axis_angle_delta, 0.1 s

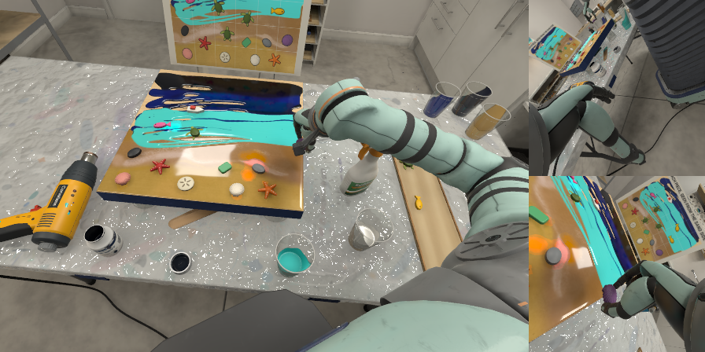R 427 -296 176, -1 -14 -99, 100 -6 0, 18, tips 12 17 104, 13 60 105, 6 36 57. L 270 518 101, -7 -3 -100, -41 91 0, 81, tips 13 16 100, 18 -95 101, 3 -95 102. Base. Head -25 50. Camera 117 -32 611, 49 -27 -83, -42 -91 5

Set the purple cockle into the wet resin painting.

right position: -0.3 1.5 -1.0; rotation: -0.08 0.12 -0.99 0.5; gripper: 0.4; thumb: 0.0 0.5 -0.1; index: 0.1 -0.4 -0.1; middle: 0.0 0.0 0.0
left position: 0.0 0.0 0.0; thumb: 0.0 0.0 0.0; index: 0.0 0.0 0.0
base: 0.0 0.0 0.0
head: 0.1 -0.1
